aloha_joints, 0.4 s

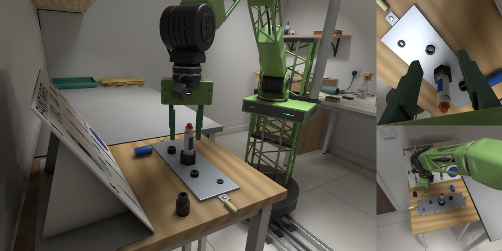R joints -7 49 74 0 57 -36, 1010 121 929, -1 0 -100, 68 -73 -1, 50. Torso joints 580. Base. Camera 1392 436 1139, -73 -59 -34, -63 77 3
[-0.126, 0.847, 1.299, 0.004, 1.002, -0.629, 0.48, 0.580, 0.000, 0.000, 0.000]

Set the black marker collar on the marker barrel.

[-0.166, 0.984, 1.070, 0.002, 1.083, -1.021, 0.48, 0.580, 0.000, 0.000, 0.000]
